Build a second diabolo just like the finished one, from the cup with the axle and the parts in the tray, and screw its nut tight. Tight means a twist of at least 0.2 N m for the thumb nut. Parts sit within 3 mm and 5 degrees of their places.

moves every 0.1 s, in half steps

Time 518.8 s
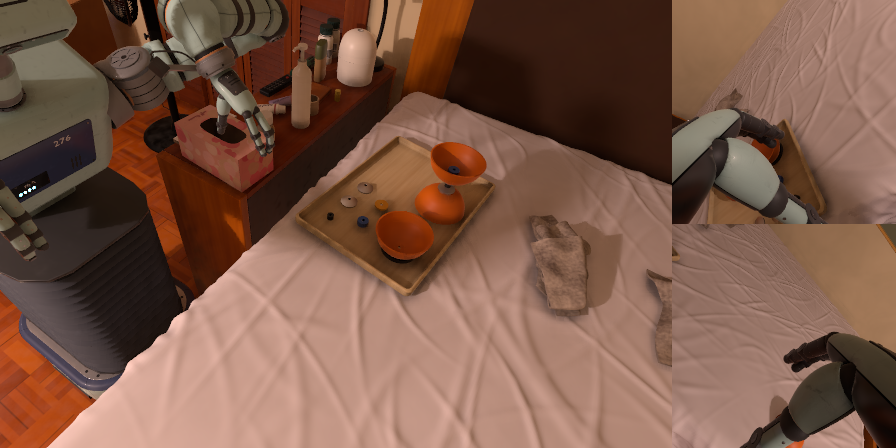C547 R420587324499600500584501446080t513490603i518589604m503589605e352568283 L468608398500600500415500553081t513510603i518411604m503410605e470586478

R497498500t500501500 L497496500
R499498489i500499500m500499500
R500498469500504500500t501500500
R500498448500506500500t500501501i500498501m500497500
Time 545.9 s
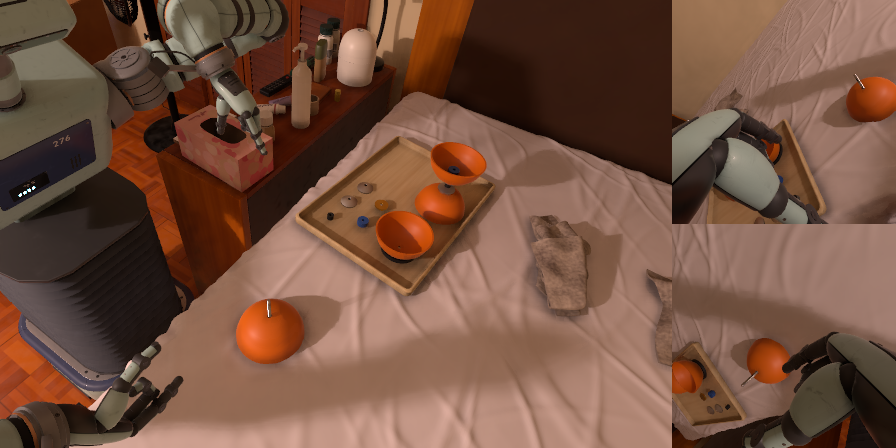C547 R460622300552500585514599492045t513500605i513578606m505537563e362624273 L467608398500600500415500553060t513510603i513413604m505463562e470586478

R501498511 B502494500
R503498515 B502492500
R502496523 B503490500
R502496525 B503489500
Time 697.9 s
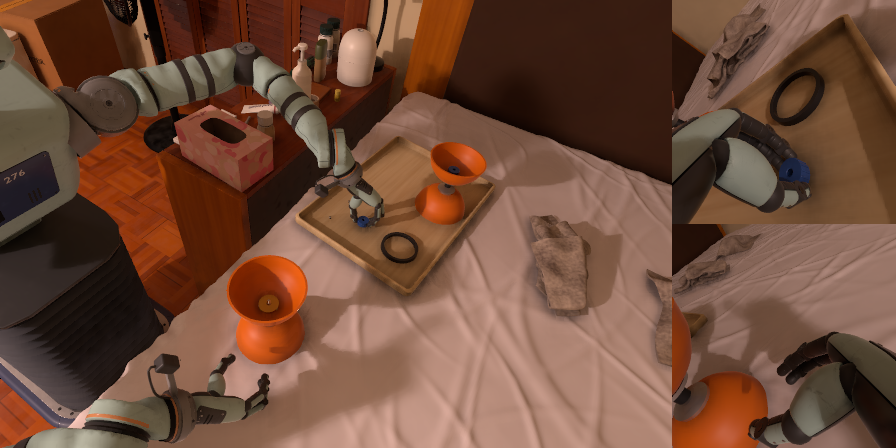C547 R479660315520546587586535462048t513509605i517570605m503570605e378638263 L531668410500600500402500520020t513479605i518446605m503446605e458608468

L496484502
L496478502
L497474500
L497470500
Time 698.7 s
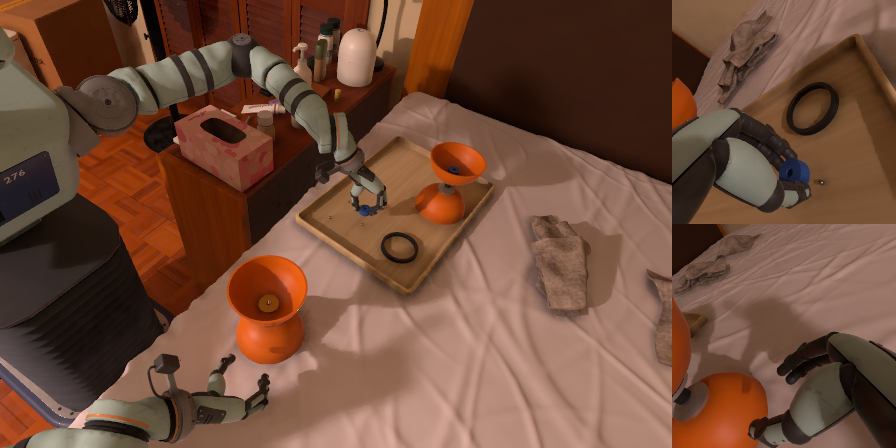C547 R479660315520546587586535462048t513509605i517570605m503570605e378638263 L531659410500600500402500520020t512479605i518446605m503446606e457603469

L498482499
L498488499
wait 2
Ri500501500
Rt513506501i501509500m500503501
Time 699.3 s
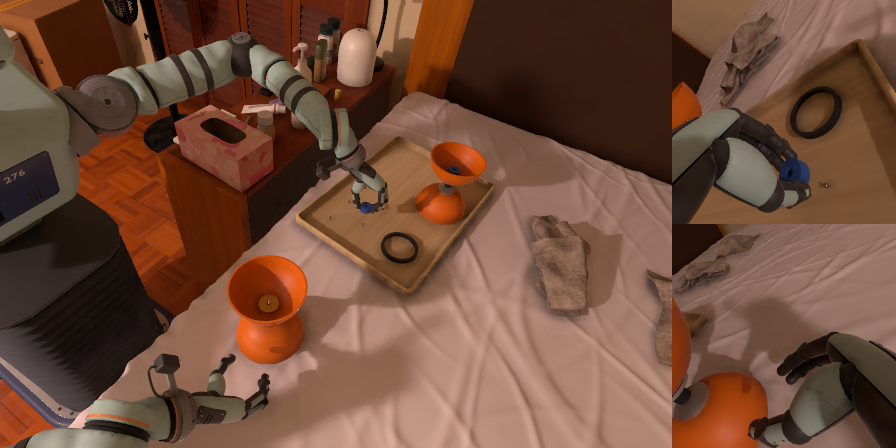C547 R479660315520546587586535462048t513509605i517570605m503570605e378638263 L531657410500600500402500520020t512479605i518446605m503446606e457603469

Rt536525494i502524495m500516501
Rt546545481i504539486m500537496
Rt533560466i504540479m500549485
Rt502559462i503525484m500538484
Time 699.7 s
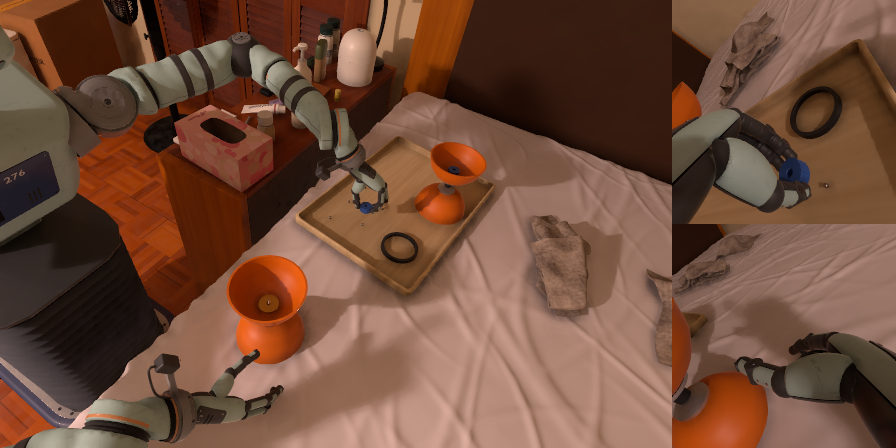C547 R479660315520546587586535462046t560546591i521606595m503604603e378638263 L531657410500600500402500520020t512479605i518446605m503446606e457603469

Rt489540472i501511491
Rt486521485i501505495m500509492
Rt494505497i498495505m500499501
Rt497490507i493469520m500468514
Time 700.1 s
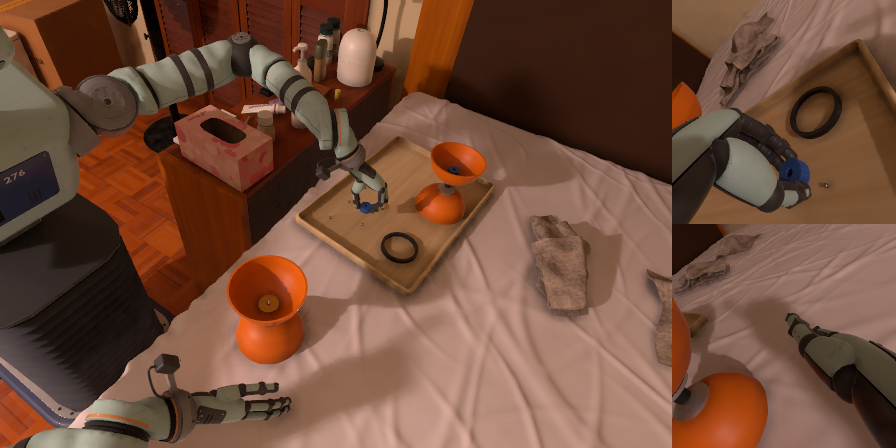C547 R479660315520546587586535462023t550585563i522617585m503625590e378638263 L531657410500600500402500520020t512479605i518446605m503446606e457603469

Rt491476511i492441523m500427505
Rt481465508i495433514m502419475
Rt473463498i499449502m502444459
Rt480472494i500473497 Lt502493498m500503498
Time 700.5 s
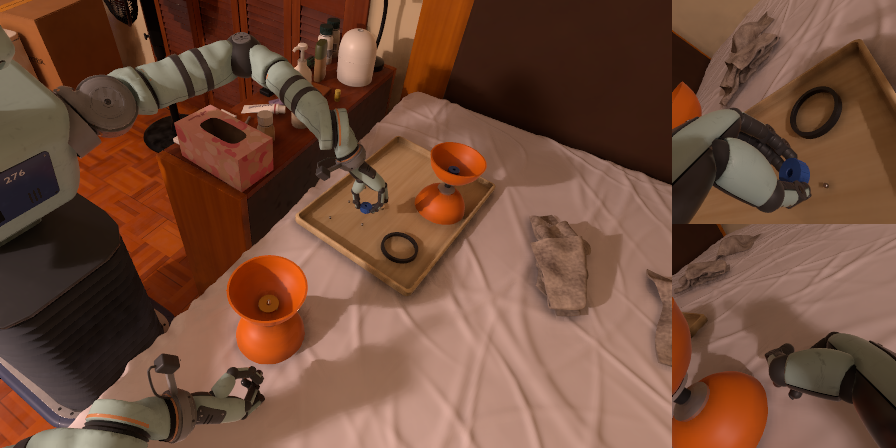C547 R479660315520546587586535462000t536561574i514558608m504546587e378638263 L531657410500600500402500520020t512479605i518446605m503446606e457603469

Rt487482497
Rt493492498m500499495
Rt497498498i501497499 L496492499
R497496503t498499499 L493480496
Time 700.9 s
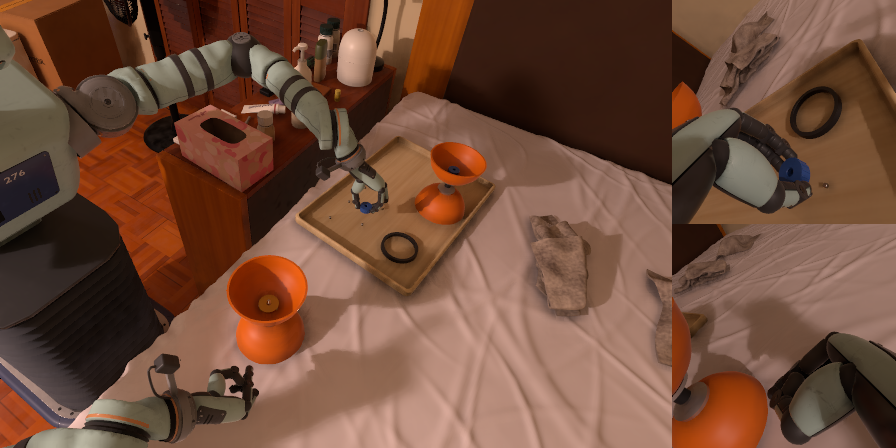C547 R479660315520546587586535462000t519538569i514541605m505537563e378638263 L531656410500600500402500520020t514479604i518446605m503446605e457603469

R498494506t499499499 L491464492
R496492507t499500499 L488448487
R497492510 L483436480t499493498
R498494512 L478434473
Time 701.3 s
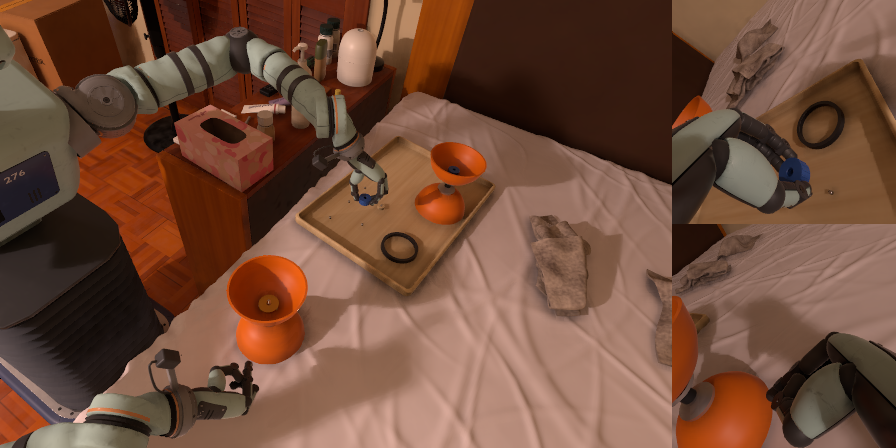C547 R479659317520546587586535462000t518537568i515539604m505537562e378638263 L529646407500600500402500520020t514479604i518446605m503446604e457600469

R498494512 L475436468
R500492513i499501500 L471444460
R500492513 L466454453503500500500
R500492513 L460458445
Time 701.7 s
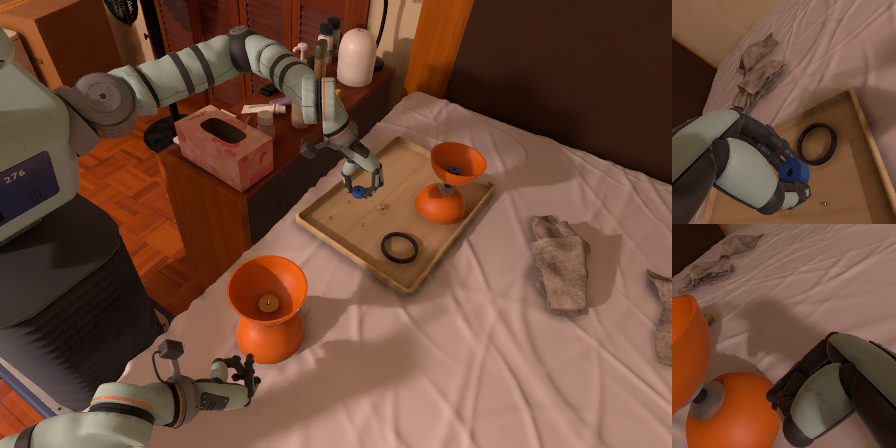C547 R480658319520546587586535462000t518537568i515538604m505537562e380637264 L524636400500600500402500520020t513479604i518446605m503446605e459599466

R500492513 L455458438503500500500
R498494512 L453462431
R498494512 L451466427t501491498i500505499
R500496513 L451470425503500500500t501490498i500506498
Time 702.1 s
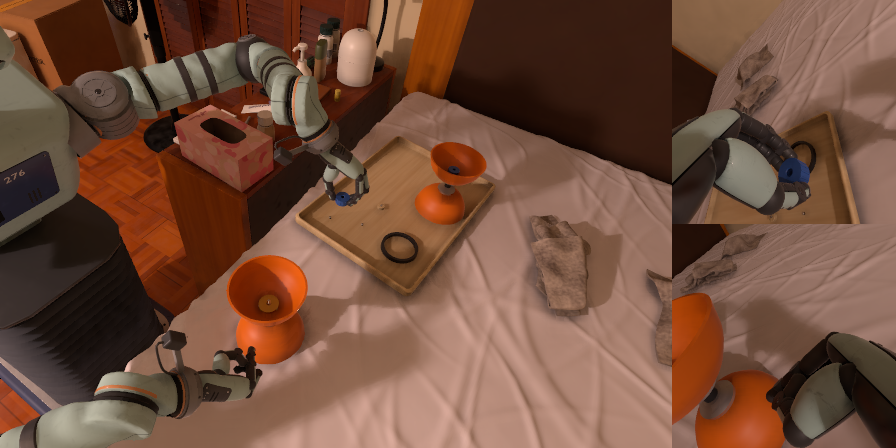C547 R480657322520546587586535462000t518537568i515538604m505537562e381637265 L513627384500600502402500520020t512479604i518446605m503446605e465599457

R500496513 L450476423t501489498m501503499
R500496513 L448484425m501504499
R500496513 L447490426501500498500
R498498512 L447494426
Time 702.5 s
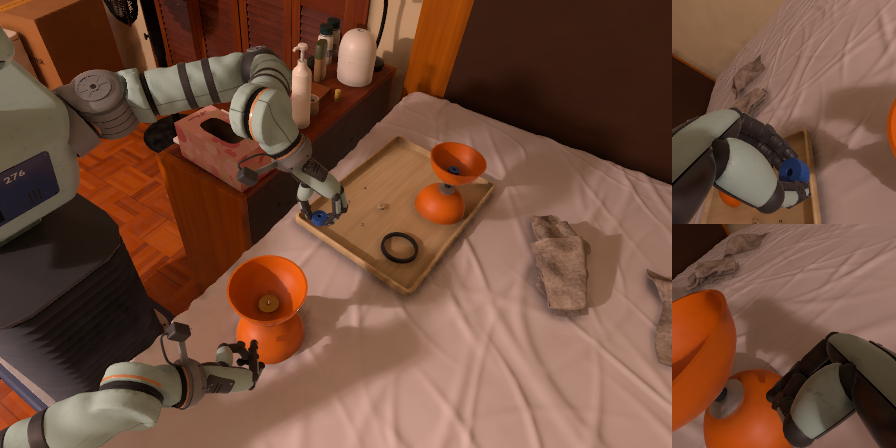C547 R481657325520546587586535462000t518537568i515538604m505537562e382637266 L502624367501600504402500520019t513478604i518446605m504446605e471598442

R498498512 L446496425
R500496513 L444502424
R501496514 L446508425
R502498513 L453514434
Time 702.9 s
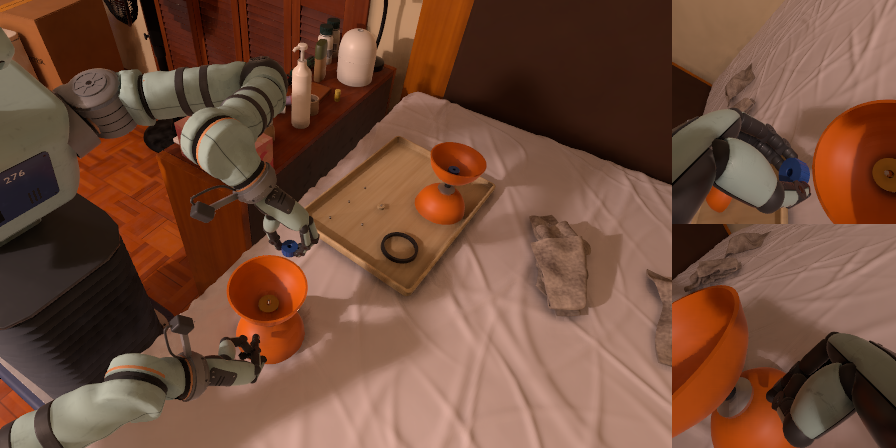C547 R481657328520546587586535462000t518537568i515538604m505537562e384637267 L491625350501600504402501520019t513478604i518446605m504446605e474596426

R502498513 L462518446
R502496513 L471528463
R501496511 L480536478
R499496510 L489538488
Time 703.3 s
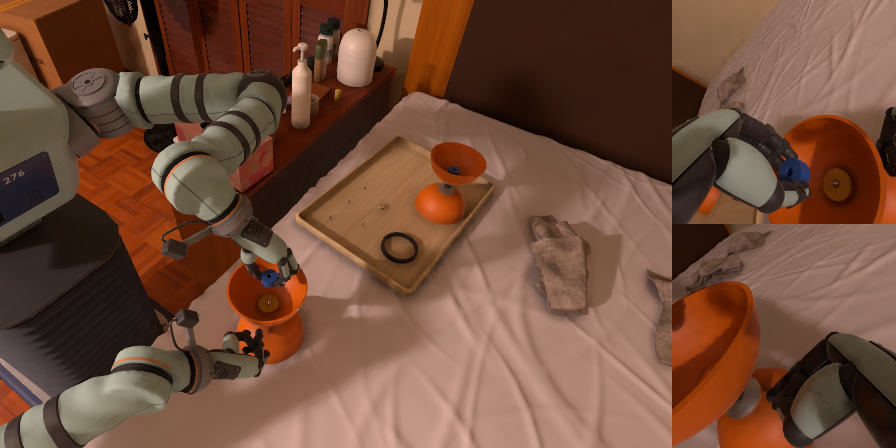C547 R482658330520546587586535462000t518537568i515538604m505537562e385638268 L485631341502600504402501520019t513478604i518446605m504446605e474597417

R499496507 L492534494
L494518498
L497504500
hold
